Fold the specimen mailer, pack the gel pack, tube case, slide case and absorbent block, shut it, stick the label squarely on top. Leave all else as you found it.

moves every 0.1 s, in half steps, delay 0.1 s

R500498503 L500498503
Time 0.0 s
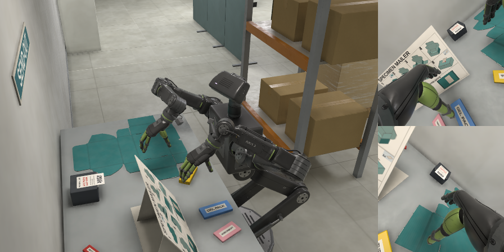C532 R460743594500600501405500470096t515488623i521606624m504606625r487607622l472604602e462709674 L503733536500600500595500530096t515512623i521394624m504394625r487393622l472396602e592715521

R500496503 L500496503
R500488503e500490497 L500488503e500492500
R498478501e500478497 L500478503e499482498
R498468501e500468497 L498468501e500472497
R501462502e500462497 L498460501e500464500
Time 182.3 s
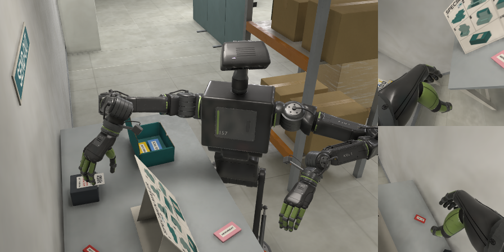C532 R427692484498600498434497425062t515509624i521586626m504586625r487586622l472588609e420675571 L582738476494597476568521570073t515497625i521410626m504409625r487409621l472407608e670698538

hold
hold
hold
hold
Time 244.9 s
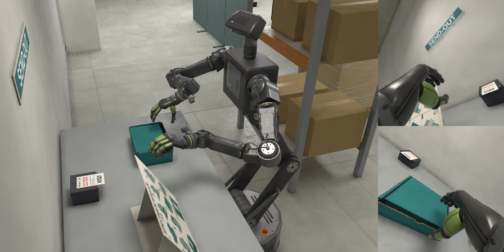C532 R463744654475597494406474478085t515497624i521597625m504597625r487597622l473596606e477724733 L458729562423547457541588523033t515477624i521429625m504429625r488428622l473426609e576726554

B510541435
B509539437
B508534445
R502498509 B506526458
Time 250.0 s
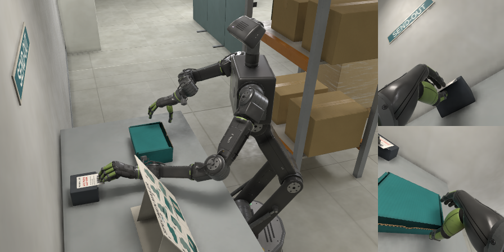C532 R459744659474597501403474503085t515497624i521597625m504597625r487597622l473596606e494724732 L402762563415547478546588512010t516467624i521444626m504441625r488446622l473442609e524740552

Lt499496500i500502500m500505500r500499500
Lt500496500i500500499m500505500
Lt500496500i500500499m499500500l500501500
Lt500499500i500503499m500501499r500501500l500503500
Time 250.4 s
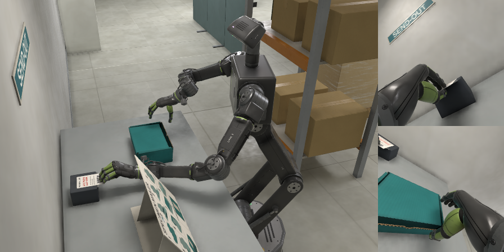C532 R459744659474597501403474503085t515497624i521597625m504597625r487597622l473596606e494724732 L402762563415547478546588512002t515463624i521446626m504446626r488446622l473447609e524740552

Lt501494498i500506499m500503498l500504500
Lt501488495i499509497m500506497r500502499
Lt502484493i499511496m500507497r500503499
Li499510496
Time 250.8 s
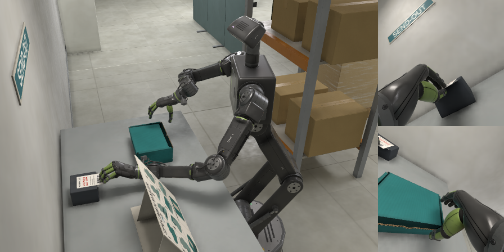C532 R459744659474597501403474503085t515497624i521597625m504597625r487597622l473596606e494724732 L402762563415547478545588512000t515461624i521447626m504446625r488447622l472450609e524740552

L501492502
L498476501t502486495
L497462500r501502499
L497456500r501503499
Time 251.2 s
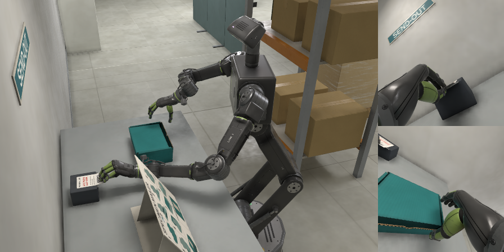C532 R459744659474597501403474503085t515497624i521597625m504597625r487597622l473596606e494724732 L402760563415547478546588512000t515459623i521448625m504447625r487448622l473451609e524739552

L498454501
L500454500
L500454500
L498454501
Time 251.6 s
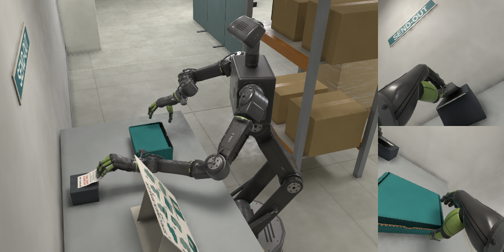C532 R459744659474597501403474503085t515497624i521597625m504597625r487597622l473596606e494724732 L401751562415547478546588512000t515458623i521448625m504448625r488451621l473451609e524737549

L498456501
L500456503t501488496e494480490
L501456502498500501500e494480490
L501456502e495482491
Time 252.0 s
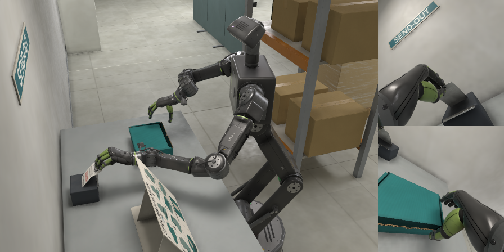C532 R459744659474597501403474503085t515497624i521597625m504597625r487597622l473596606e494723732 L400742562415547478546588512000t515458623i521448625m504448625r488451621l473451609e524733547

L501466502
L501482502
hold
hold
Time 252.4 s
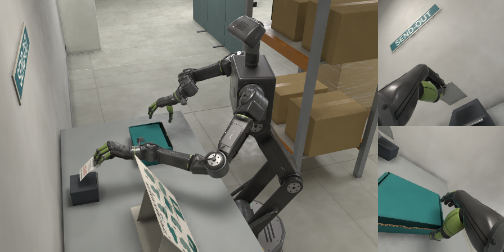C532 R459744659474597501403474503085t515497624i521597625m504597625r487597622l473596606e494723732 L400736562415547478546588512000t515458623i521448625m504447625r488451621l473451609e523730545

hold
R491494505502484499500t500503501i500499500r500497500l500498501
R478492508502468496500t501508501i500496501m500498500r500495500l500497501 L505494509
R472492513502464496500t500505500i500495500m500495500r500496500l500496502 L521482540
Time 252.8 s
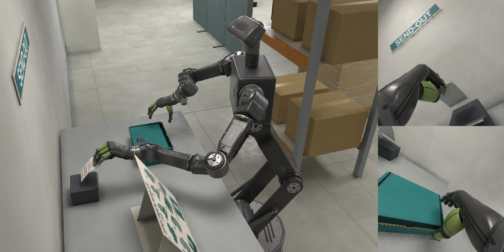C532 R458744659474597501403474498085t515497624i521597625m504597625r487596622l473596607e494723734 L400736562415547478545588512000t515458623i521448625m504447625r488451621l473451609e523730545

R474492512502464496500t500508500i500490500m500490500r500496500l500497501 L541470573t500489495i499510496
R474492512500462497500t500501500i500499500m500499500 L552466585
R475492511500462497500t500508500i500497500m500498500r500495500l500497501 L550466586e494506508
R474490509502464496500t500502500i500497500m500495500r500491500l500492501 L550466586e488506513
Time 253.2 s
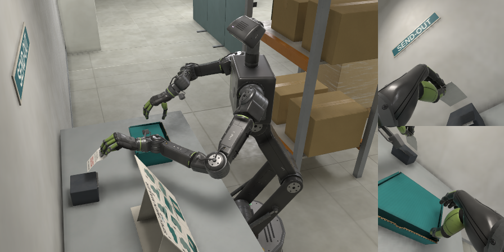C532 R452743661478597496407478471069t515505625i521588626m504590625r487591622l473591608e497719745 L407731574415547478545588512000t515458623i521448625m504447625r488451621l473451609e524732546

R472492508502464496500t500509500i500491500m500489500r500491500 L549466587e483510520
R472494511502462496500t500508500i500490500m500488500r500496500 L549468587
R474492512502462496500t500502500i500500499m500501500r500499500l499500500 L550470586
R474490509500464494500t500509499i500497500m500499500r500496500l499496500 L550476586
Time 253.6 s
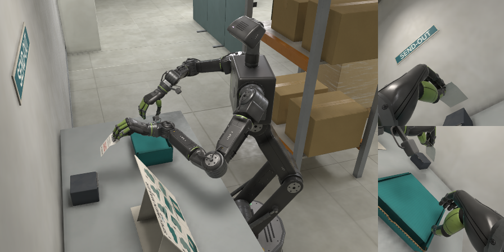C532 R446741662483598492418481446054t515513625i521582626m504582626r487582622l473583609e499714751 L417724593415547478546588512000t515459623i520448625m504448625r488451621l473451609e521734550

R474492509500464494500t500507500i500492500m500491500r500489500l500490500 L551488588e477524546
R474492509500464497500t500510500i500488500m500488500r500489500l500489500 L551502588e479526552
R474492509500462497500t500507500i500487500m500487500r500491499l500492500 L549512587e483532560
R474492507502462496500t500503499i500497499m500499499l500496500 L549516587e487534564
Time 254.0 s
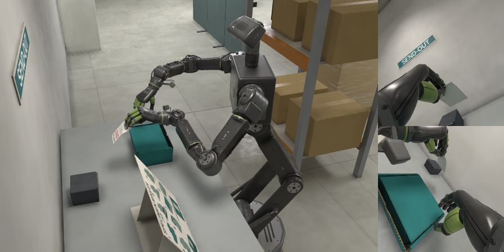C532 R440740664489599489435484425038t515521625i521574626m504574626r487573622l473575609e499710752 L428722612415547478546588511000t515459623i520448625m504448625r488451621l473451609e516739560

R474494507502464496500t500509498i500496499m500498499r500495500l500495500 L550518586e489534567
R474492507503464497500t500503500i500494500m500495500r500496500l500495500 L551516588501500502500e492532570
R475492508503462497500t500508500i500490500m500489500r500490500l500495500 L550518586e494528573
R475492508502462496500t500507501i500494501m500489501r500495500l500495500 L546516579e498524568
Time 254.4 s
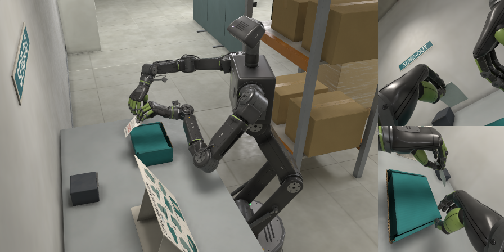C532 R434739666495599488458487410024t515529624i521567625m504569625r487567622l473568609e495709748 L438726632414547478545588511000t515459623i520448625m504448625r488451621l473451609e514747575

R474492507502462496500t500504499i500499499m500500499r500495500l500495500 L539514567e500518561
R473490505503464497500t500502500i500496500m500496500r500496500l500495500 L524508537
R477492504503466497500t500503500i500495500m500495500r500495500l500494500 L509502511
R487494500502478499500t500502500i500496500m500496500r500495500l500494500
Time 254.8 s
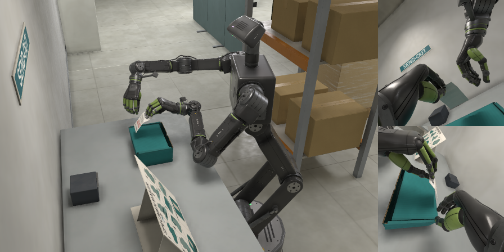C532 R427737668501599489484489402012t515534624i521561625m504562625r487560622l473562609e490706737 L446729646414546478545589511000t515459623i520448625m504448625r488451621l473451609e514751587

Rt500503500i500494500m500494500r500495500l500494500
Rt500504500i500495500m500495500r500495500l500494500
Ri500495500m500495500r500496500
Rt500504501i500496500m500496500
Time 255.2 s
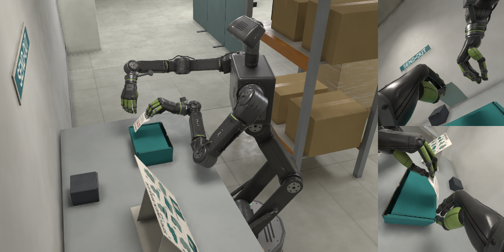C532 R426737668503599489494490401002t515537624i521554626m504554626r487553622l472555610e488704732 L446729646414547478545589511000t515459623i520448625m504448625r488451621l473451609e514751587

Rt500504500
Rt500502499 L502498496
R503498497t500507497i500495498m500498499 L500498494t499489496
Rt501511496i499493497m501497498
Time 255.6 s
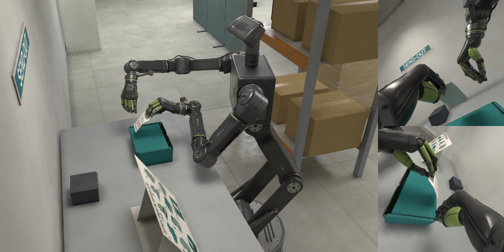C532 R425737668503599490494490401000t515540625i521552626m504550626r487551622l473553609e488704732 L446729646414547478545589511000t515459623i520448625m504448625r488451621l473451609e514751587

Rt502518493i499490495m501496497
R504498499i499490496
Ri499490496
R507502489500498500500 L503504500
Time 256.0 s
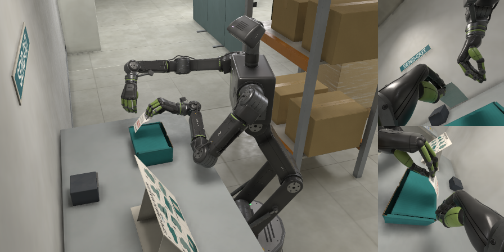C532 R426737668503599490494490401000t515544623i522551625m504549624r487551622l473553609e488704732 L446729646414547478545589511000t514459623i520449625m504448625r488451621l473451609e514751586

R513512463499496498500 L504518502
R520520438496496498500 L503532503
R522524431494496500500 L501536502
R521520442496496501500 L504536502
